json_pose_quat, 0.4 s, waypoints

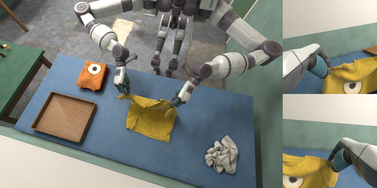R 781 -184 207, 37 43 -82, 93 -24 28, 0, tips 21 51 152, 25 69 153, 9 55 79. L 791 103 228, 30 -43 -86, -95 -2 -32, 0, tips 19 -50 151, 25 -66 154, 9 -56 78. Base. Camera 1121 14 1053, -38 -12 -92, -25 97 -2
{"right": {"position": [0.781, -0.184, 0.207], "rotation": [0.051, -0.732, -0.614, -0.292], "gripper": 0.000, "thumb": [0.021, 0.051, 0.152], "index": [0.025, 0.069, 0.153], "middle": [0.009, 0.055, 0.079]}, "left": {"position": [0.791, 0.103, 0.228], "rotation": [0.040, 0.662, -0.700, 0.266], "gripper": 0.000, "thumb": [0.019, -0.050, 0.151], "index": [0.025, -0.066, 0.154], "middle": [0.009, -0.056, 0.078]}, "base": [0.000, 0.000, 0.000]}

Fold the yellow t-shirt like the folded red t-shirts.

{"right": {"position": [0.793, -0.185, 0.264], "rotation": [0.063, -0.679, -0.652, -0.333], "thumb": [0.024, 0.069, 0.144], "index": [0.028, 0.050, 0.146], "middle": [0.009, 0.055, 0.080]}, "left": {"position": [0.793, 0.103, 0.286], "rotation": [0.040, 0.634, -0.712, 0.297], "thumb": [0.024, -0.069, 0.144], "index": [0.029, -0.047, 0.145], "middle": [0.009, -0.056, 0.079]}}
